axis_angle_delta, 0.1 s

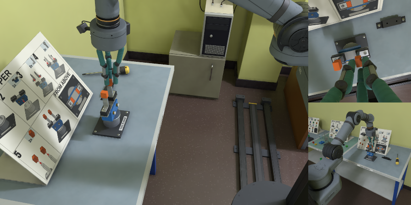R 717 13 180, 8 -3 -100, 49 -87 6, 17. Base. Camera 436 707 733, 15 -73 -67, -98 -19 -1

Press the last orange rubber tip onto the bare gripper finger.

position: 0.0 0.0 -0.6; rotation: 0.40 0.88 0.27 0.2; gripper: 0.7
base: 0.0 0.0 0.0
